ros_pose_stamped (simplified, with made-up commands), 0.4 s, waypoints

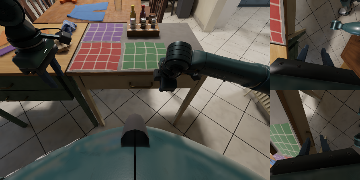R 444 -111 787, 37 0 -93, -93 -1 -37, 33. L 385 260 881, 0 0 -100, -100 0 0, 44. Base. Head 0 52. Camera 104 0 1180, 62 0 -79, 0 -100 0
right_pose: {position: {x: 0.4437, y: -0.1107, z: 0.7870}, orientation: {x: -0.697, y: 0.692, z: -0.132, w: 0.132}}
right_gripper: {position: 0.0328}
left_pose: {position: {x: 0.3850, y: 0.2597, z: 0.8815}, orientation: {x: -0.706, y: 0.708, z: 0.000, w: 0.002}}
left_gripper: {position: 0.0435}
base: {forward: 0.0000, left: 0.0000, turn_left: 0.000}
head: {pan: 0.000, tilt: 0.908}

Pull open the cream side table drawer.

right_pose: {position: {x: 0.4968, y: -0.0328, z: 0.7128}, orientation: {x: -0.676, y: 0.674, z: -0.210, w: 0.213}}
right_gripper: {position: 0.0253}
left_pose: {position: {x: 0.3850, y: 0.2598, z: 0.8814}, orientation: {x: -0.706, y: 0.708, z: 0.000, w: 0.002}}
base: {forward: 0.0000, left: -0.0002, turn_left: 0.000}
head: {pan: 0.001, tilt: 0.908}
